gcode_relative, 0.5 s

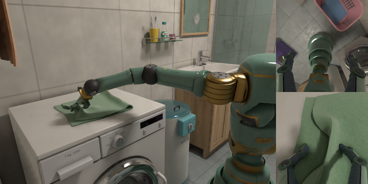R -93 -746 869, -38 -59 -71, -77 63 -11, 48, tips 0 -27 97, 0 32 97. L 357 -3 957, 0 0 -100, 0 -100 0, 83, tips 0 50 96, 0 -49 97. Camera 711 -394 1204, -95 -8 -30, -7 100 -3

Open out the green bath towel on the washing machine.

T1 G91 G1 X-4.8 Y4.0 Z0.3 A-0.2 B0.0 C0.0 S35.9
T1 M100 (thumb) 0.0 6.9 0.0
T1 M100 (index) 0.0 -8.3 0.1
